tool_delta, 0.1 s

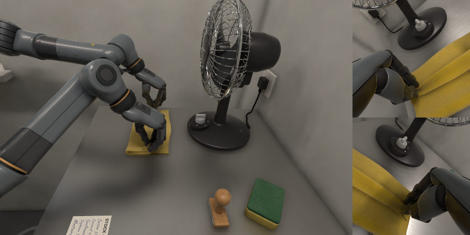R -49 369 436, 1 100 1, 100 -1 5, 0, tips 16 37 124, 24 51 125, 6 51 125, -13 48 121. L -58 368 637, 1 100 0, -100 1 -5, 0, tips 16 -38 124, 24 -51 125, 6 -52 125, -13 -48 121. Camera 403, 3 55 84, 100 -6 0

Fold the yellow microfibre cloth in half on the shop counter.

R500500500500500500502t502497498i501510499m500515500r498520502 L500498500t501502498i500491500m500490499r498483501
